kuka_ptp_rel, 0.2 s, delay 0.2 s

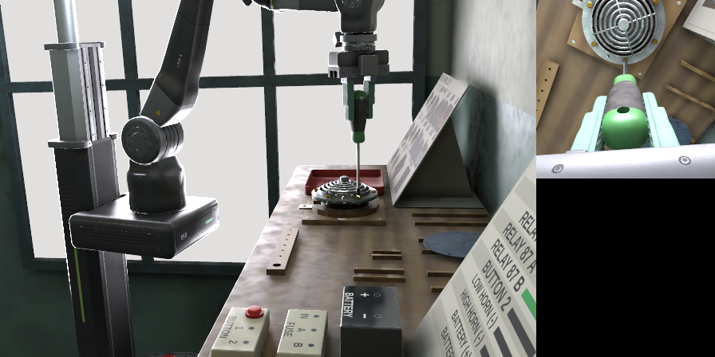R joints 3 34 61 0 85 -138, 608 -97 224, 0 0 -100, 71 71 0, 31. Torso joints 424. Base. Camera 893 -1253 378, -38 90 -23, 93 38 -4

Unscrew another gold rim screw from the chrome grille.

PTP_REL {A1 -0.04, A2 -0.38, A3 -0.53, A4 -0.08, A5 0.94, A6 -0.57}
GRIP(21.4)
